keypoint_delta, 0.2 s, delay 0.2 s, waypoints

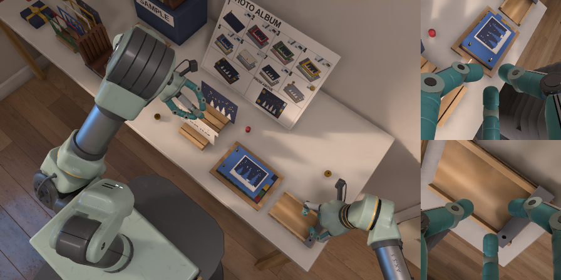R 322 935 182, -26 96 14, 74 29 -61, 41, tips 0 -29 147, 25 14 147, -25 14 146. L -16 767 441, 66 67 -34, 26 -63 -73, 19, tips 0 18 147, 15 -9 147, -15 -9 147. Base. Camera 1802, 2 91 42, 100 -2 0

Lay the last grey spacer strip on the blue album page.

R495503494540520480536498482t500500500i500500500m500500500 L499500501502496496499502502t500500500i500500500m500500500 B500500500
